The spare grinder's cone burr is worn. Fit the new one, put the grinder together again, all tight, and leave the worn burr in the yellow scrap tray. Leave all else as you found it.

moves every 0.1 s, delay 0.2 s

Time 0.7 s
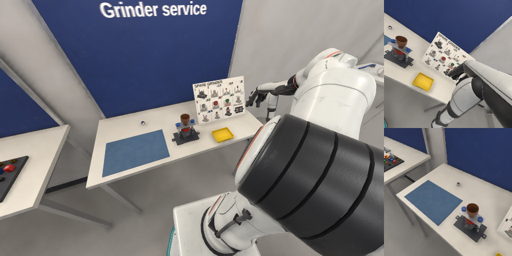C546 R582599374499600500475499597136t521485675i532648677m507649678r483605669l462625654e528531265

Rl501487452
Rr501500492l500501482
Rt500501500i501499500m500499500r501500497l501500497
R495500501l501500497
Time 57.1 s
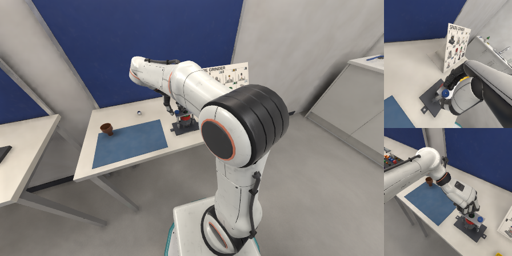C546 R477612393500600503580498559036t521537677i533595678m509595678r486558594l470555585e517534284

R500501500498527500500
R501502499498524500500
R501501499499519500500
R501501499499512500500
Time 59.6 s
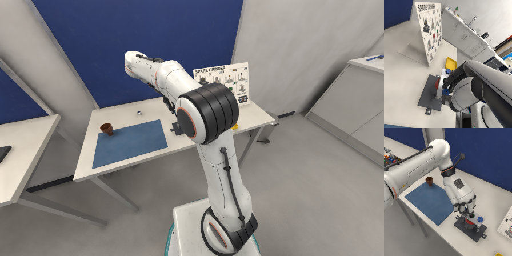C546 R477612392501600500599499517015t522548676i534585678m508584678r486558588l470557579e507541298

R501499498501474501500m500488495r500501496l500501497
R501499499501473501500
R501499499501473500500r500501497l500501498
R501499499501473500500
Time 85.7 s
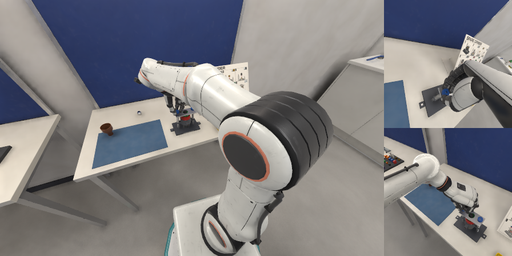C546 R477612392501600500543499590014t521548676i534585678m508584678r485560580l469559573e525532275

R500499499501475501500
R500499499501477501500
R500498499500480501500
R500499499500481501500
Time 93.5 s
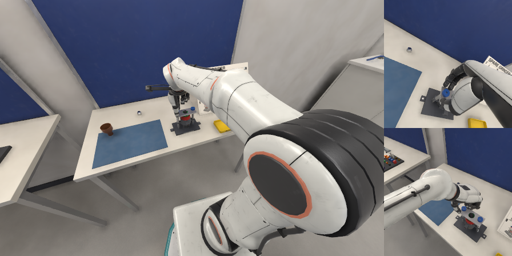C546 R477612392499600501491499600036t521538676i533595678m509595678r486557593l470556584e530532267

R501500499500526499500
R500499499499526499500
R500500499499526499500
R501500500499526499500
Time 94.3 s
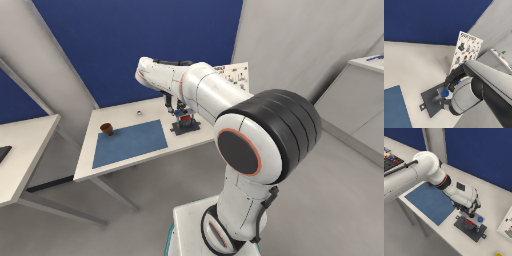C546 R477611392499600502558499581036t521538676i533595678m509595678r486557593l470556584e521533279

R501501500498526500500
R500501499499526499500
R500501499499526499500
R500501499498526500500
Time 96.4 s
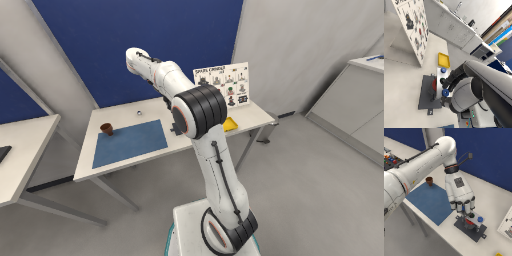C546 R478612392501600500600499490022t522544676i533587678m509588678r486557593l470556584e503545306

Rt500504499i499496499m500498499
Rt501514496i498491498m500495497r500501497l500500497
Rt501520494i498489497m500493496r500500496l501500496
R501499499500497500500r500500496
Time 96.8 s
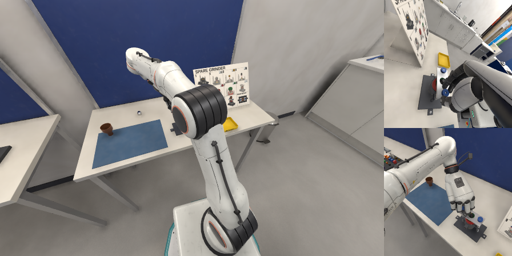C546 R478612392501600500600499490019t522545677i534586678m509584678r486557593l470556584e503545306

R501499499500492500500i499489497m499492497r500500496l501501496
R501499499501485501500r500500496
R501499498501478501500t502519494i498489496m499491496r500501496l500501497
R501498498500474500500t503522493i497488496m500490496r500501496l500501497
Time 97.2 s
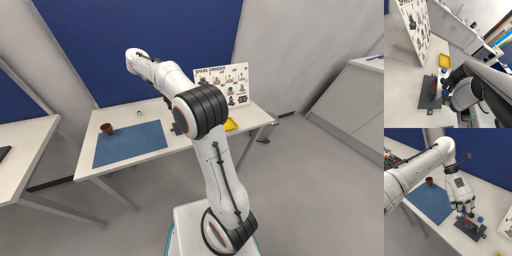C546 R478612392501600500600499496016t521547676i534584678m509584677r486557588l470556580e504544304

R501499499500474500500t503524492i497487495m500489495r500501496l500501497
R501499499501474500500t503525491i497486495m500488495r500501496l500501497
R501499498501473500500l500501497
R500499498501473501500r499502498
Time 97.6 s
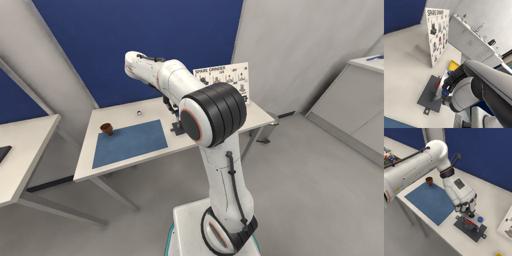C546 R478612393501600500595499531015t521547676i534584678m509584677r486558583l470558575e509539295

R500499499501473501500
R501499499501474501500
R501499499501474500500r500502499
R501499499501474500500
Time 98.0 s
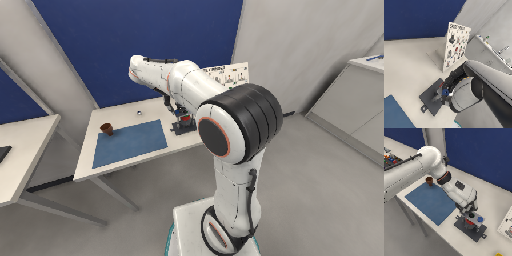C546 R477612392501600500575499566015t521548676i534584678m509584677r486559580l469559573e517534284

R501499499500473501500
R501499499500473501500
R501499499501474501500
R500499499501474501500
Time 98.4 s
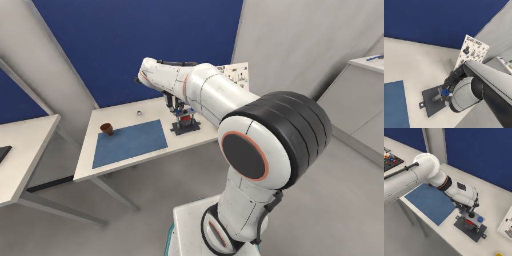C546 R477612392501600500548499588015t521548676i534584678m509584677r486561580l469559572e524532275

R500499499501475501500
R500499499500477501500
R500499499500479501500
R500500499500481501500
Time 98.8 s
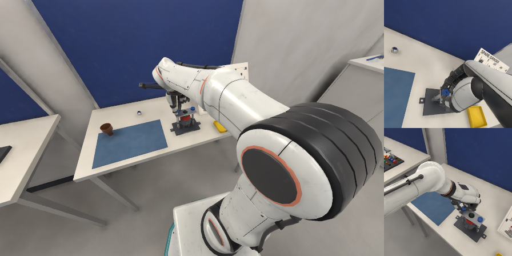C546 R477612392501600500505499600015t521548676i534584678m509584677r486561580l469559572e529532269

R501500499500482501500
R501499499500483502500
R500499499500484501500
R500500499500485501500t505525492l500501500
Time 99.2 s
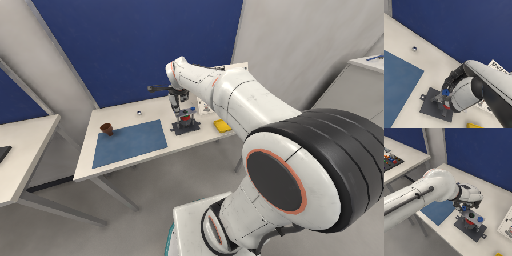C546 R477612392501600500475500597015t521548676i534584678m509584677r486561580l469559572e530532267

R500500499500484501500
R500499499500484501500
R500499499500484501500
R500499499500483501500
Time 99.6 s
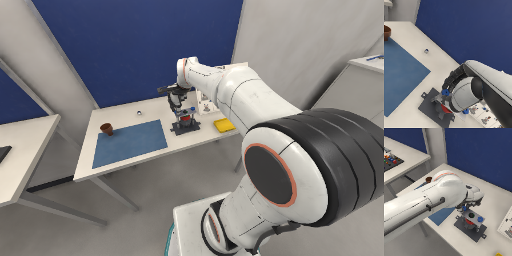C546 R477612392500600501455500589015t521548676i534584678m509584677r486561580l469559572e529532268

R500499499499481501500
R500500499499480500500
R500500500500479500500
R500500499499478501500
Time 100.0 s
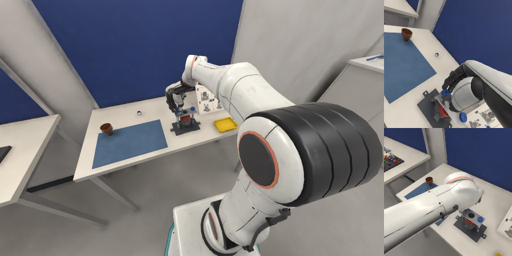C546 R477611392500600501434499575015t522547676i534584678m509584677r486561580l469560572e528532272

R500500499499477501500
R500500499499476500500
R500500499499474500500
R500500499499473500500
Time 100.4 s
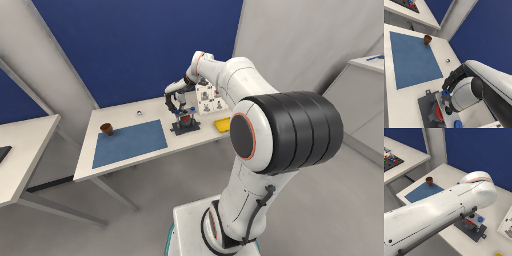C546 R478611392500600501411499545015t522547676i534584678m509583677r486561580l469560572e527533280

R500500498499474500500
R500499498498474500500
R500500499498473500500
R500500499498473499500
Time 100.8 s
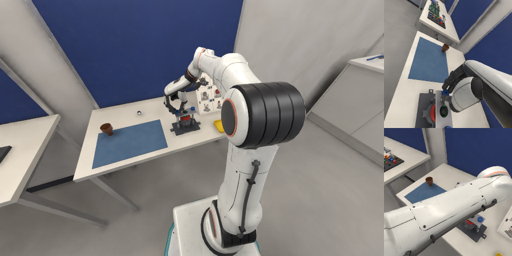C546 R478611392500600501401499512015t522547676i534583678m509583677r486561580l469560572e526535292

R500500498498474499500
R500500498498477499500
R500500498499482499500
R500500498499489499500t502526491m499490496
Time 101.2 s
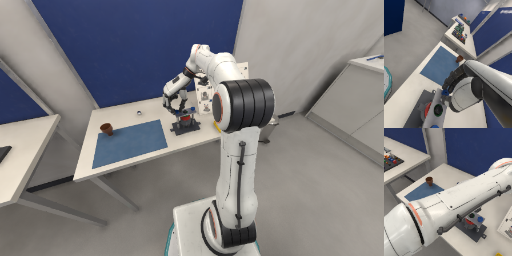C546 R478611392499600501405500468015t523547676i534583678m509583677r486561580l469560572e524540305

R500500498498495499500
hold
hold
hold
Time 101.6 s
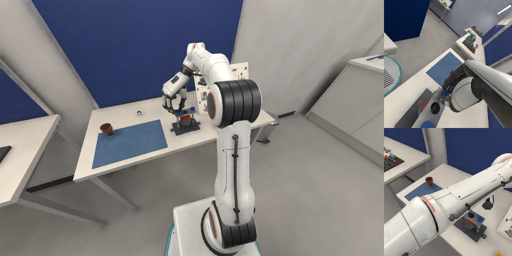C546 R478611392499600500413499450015t522547676i533583678m509582677r486561580l469560572e522543311

R500498498
R500497498
hold
hold
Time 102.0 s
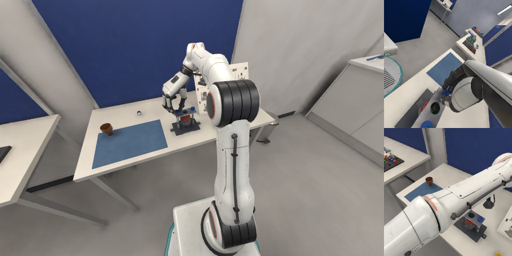C546 R477614393500600499413499450015t522547676i534583678m508582677r486561580l469560572e521547313

R500498498
R500497498
R500496498
R500496498
hold
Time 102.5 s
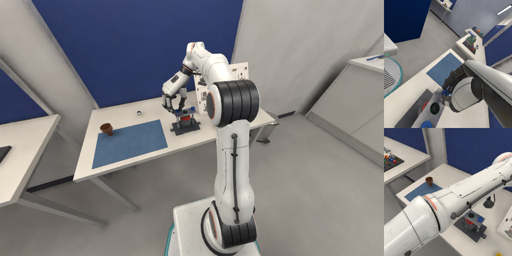C546 R476614393500600499413499450015t522547676i534583678m508582677r486561580l469560572e521547313

hold
hold
R501496498
R501493498t501526491m500491495
R500492499
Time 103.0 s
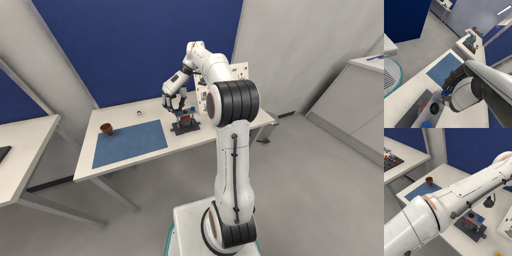C546 R478610392500600499413499450015t522547676i534583678m508583677r486561580l469560572e522544311

R501493500
R501494500t502519494i498490496m499493497r499500499
R501493499500501500500t502517495i499491497
R501489499500503500500
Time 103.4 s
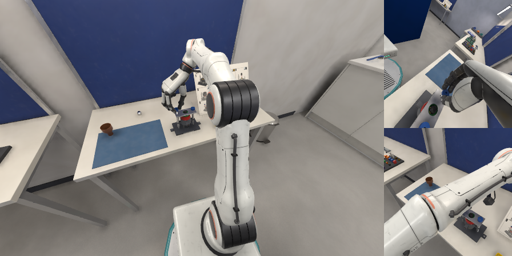C546 R478607392500600499413499450015t521547676i534583678m509584677r486561580l469560572e522544311

R500485499501507500500
R495487496501510500500
R489492492500513500500t502519494i497490497
R483498489500516500500t502522493i497488496m500491497
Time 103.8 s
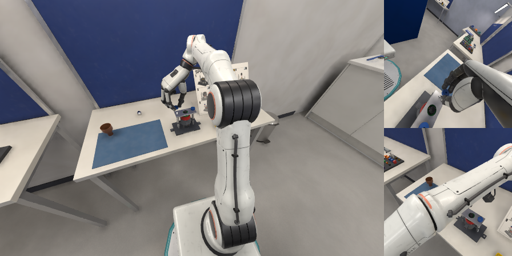C546 R477603392500600499411499455015t521547676i535583678m508584677r485561579l469560572e522543310

R480502487501517500500t503524492i497487495m500490496
R478504485501518501500t503525491i497486495m500489495
R477504484501518501500
R477503484501518501500
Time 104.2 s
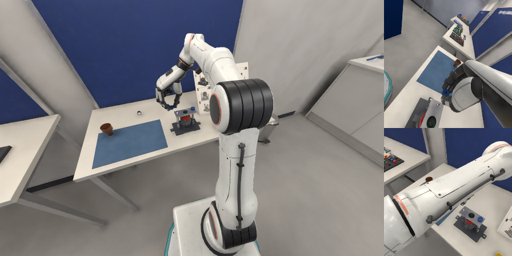C546 R472601388500600499404500473015t521548676i534584678m508584678r485561579l469560572e523539301

R476503485502518501500
R477504485502518501500
R477504485501518501500
R477504485501518501500
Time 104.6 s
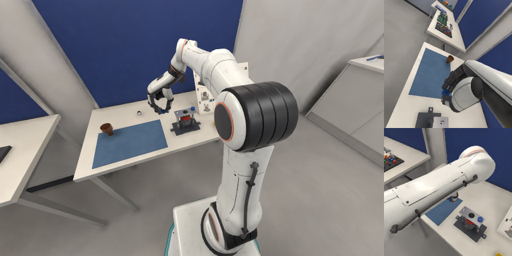C546 R460604382500600499400500504014t521548676i534584678m508584677r485561579l469560572e523535288

R477504485501518501500
R477505486502518501500
R477506487502518500500
R478508486501518500500
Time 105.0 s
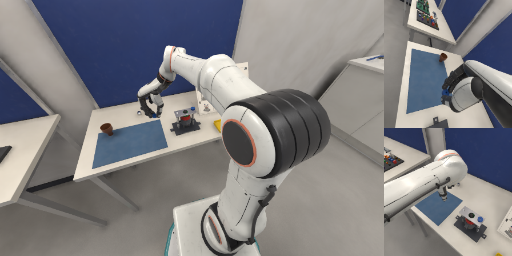C546 R451606377500600498404501527014t521548676i534584678m508584677r485561579l469560572e525533278

R479510486501518501500
R480513486502518501500
R480515487501518500500
R480516487501517500500
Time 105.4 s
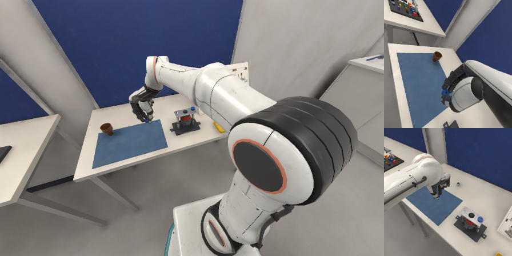C546 R440610371500600499417501555014t521548676i534584678m508584677r485561579l469560572e527532272

R480517488501517501500
R480517488501518501500
R479517488501518500500
R480517488501517500500
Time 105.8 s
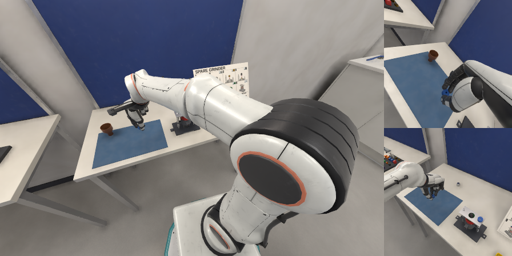C546 R431617365500600499434500576014t521548676i534584678m508584677r485561579l469560572e527532271

R481517488501517500500
R481520489501518500500
R482524490501517500500
R488529492500512500500
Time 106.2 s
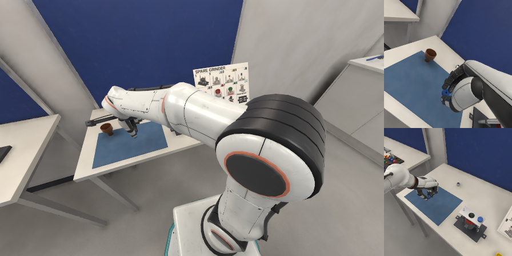C546 R422625360499600500457500590014t521548676i534584678m508584677r485561579l469560572e522532274

R495528495500506500500
R499524498
R500516499t504521493i498487495m500490496
R501507499t503516495i498489496m500493497
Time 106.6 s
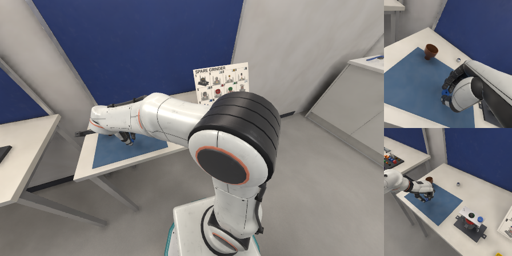C546 R416636357500600501475499597014t521548676i534584678m508584677r485561579l469560572e513534278

hold
Rt502517495
hold
hold
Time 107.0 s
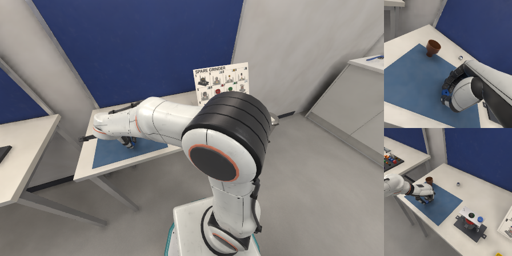C546 R416641357500600501475499597015t522547676i534584678m509584677r485561579l469560572e511534278

R501501500
R502503500
R502505500
R501505500
hold
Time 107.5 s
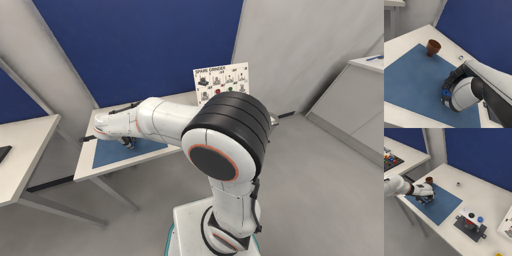C546 R416642357500600501475499597015t522547676i534584678m509584677r485561579l469560572e511534279

Rt502519494m500493497
Rt503522493i498488496m500492497
Rt503524492i498487496m500490496
Rt502520494i498490497m500492497
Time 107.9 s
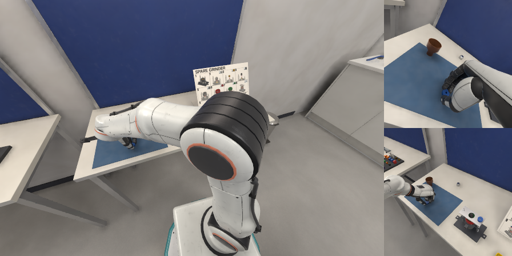C546 R416643357500600501475499597015t521547676i534583678m509583677r485561579l469560572e511535279

Rt501507498i499497499m500497499
Rt500499500i499501500m500501500
Rt500499500i500501500m500501500
Rt500498500i500502500m500502500
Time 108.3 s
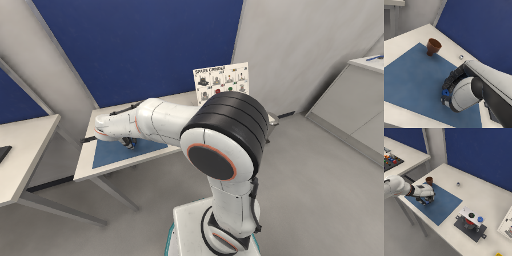C546 R416643357500600501475499597016t521546676i534584678m509584677r485561579l469560572e511535279

Rt500498500i500502500m500503500
Rt500494500i500508500m500507500r500499502l500499502
Rt500491500i500512500m500509500l500500504
Rt501490500i500512499r500497508l501498505
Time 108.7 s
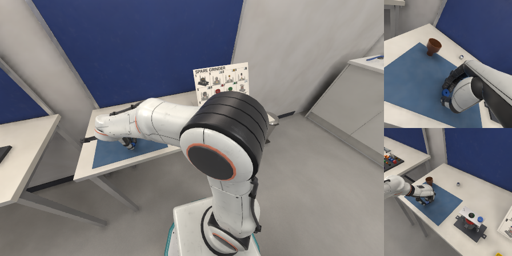C546 R416643357500600501475499597021t521544676i534586678m509587677r485561579l468560572e511535279

Rt501492500i500509499r500498505l502497508
Rt500494501i500502500r501496506l501498505
Rt500496501i500497501r501498505
Rl500500502
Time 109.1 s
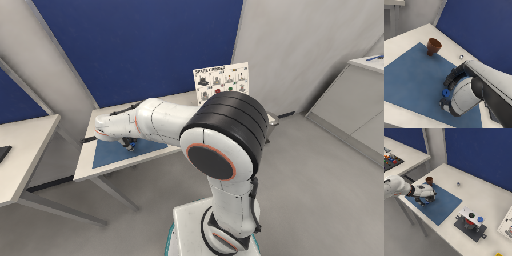C546 R416643357500600501475499597040t522535676i534599677m509595678r485558587l469557580e511535279

Rt500498501i500497500r500500503l500500502
Rt500499500i500499500r499501503l501499503
R502499499t501511498i499495499m500495499r499502500l501499500
R502493499t501522495i499490498m499490497r500501497l501500497
R501485500t502527493i499487497m499488496r500500496
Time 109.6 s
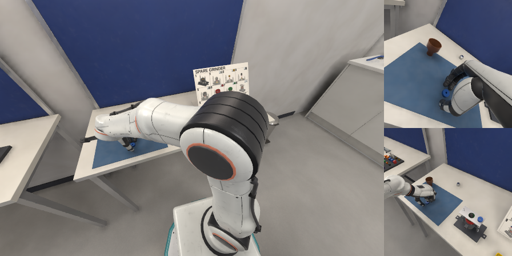C546 R416643357500600501475499597040t522534677i534596678m509595678r486556592l469556583e511535279

R501474500t499493502i501504501m500505502r500500503l500500502
R503466501500502500500t498483505i501509502m501509503r500500503l500500503
R509463505500507500500t498481505m501509503r500500503
R516465509500512500500t500494501m500503500r500500501l501499501
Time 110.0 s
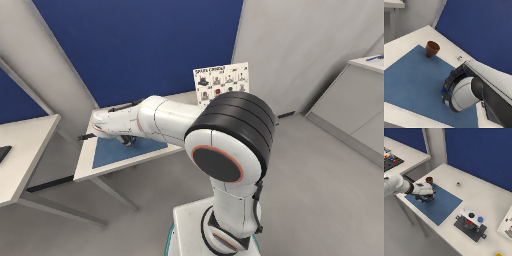C546 R416637357500600501475499597012t523553673i533586676m508588676r486557590l470556581e513534278

R521471512500515500500t500500499
R524477513500517499500t500502499
R525480514499518499500t500501500m500499500
R525480515500518499500
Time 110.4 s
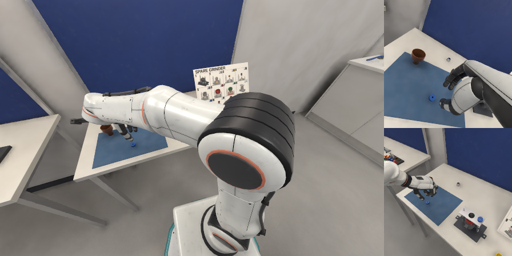C546 R422623361499600501490499600037t521537677i534595678m509596678r486557593l470555584e517533276

R525480514500517499500
R525480513500517499500
R526480514500518499500
R525481513500518499500
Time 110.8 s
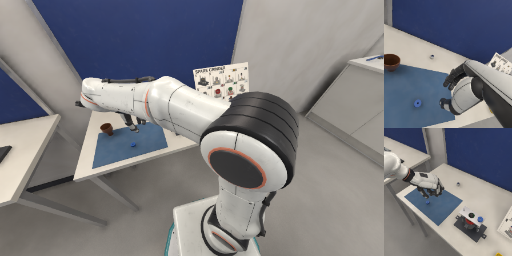C546 R432614366499600501517499599036t521538677i534595678m509595678r486557593l470555584e518533276

R526481514500518499500
R525482513500518499500
R526484514500518499500
R526487515500518498500
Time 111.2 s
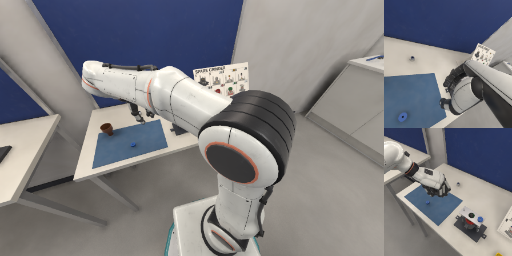C546 R442607372499600501539500592036t521538677i534595678m509595678r486557593l470555584e517533277

R528491515500518498500
R529495515500517499500
R531498515500517499500
R531499515500518499500
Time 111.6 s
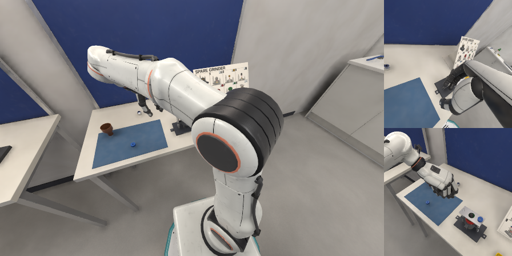C546 R454600378500600501565499576036t521538677i534595678m509595678r486557593l470555584e515534281

R531500515500518499500
R532500515500518499500
R533500515500518499500
R533500515500518499500
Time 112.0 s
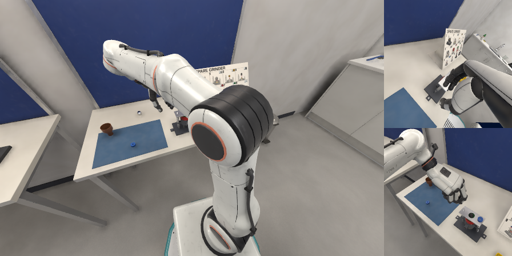C546 R467599385500600501582500557036t521538677i534595678m509595678r486557593l470555584e513535285

R532500514500518499500
R532500514500518499500
R531500514500517499500
R532499514500517499500
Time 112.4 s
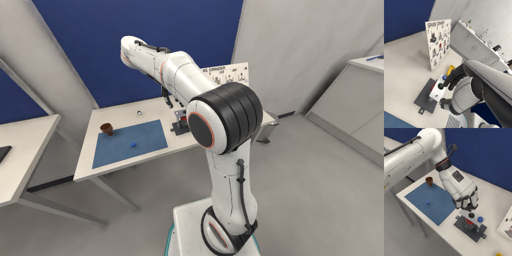C546 R479599390500600501593500536036t521538677i534595678m509595678r486557593l470555584e512537292

R531500514500517499500
R529503513500517499500
R522512510500514500500
R513518505500510500500
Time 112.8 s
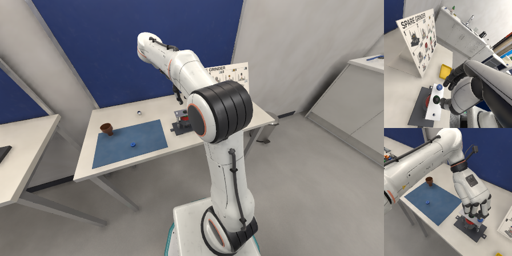C546 R492599397500600501599500511036t521538677i534595678m509595678r486557593l470555584e512540299

R507518502500506499500
R503513500
R501506499
R501501499500500500500
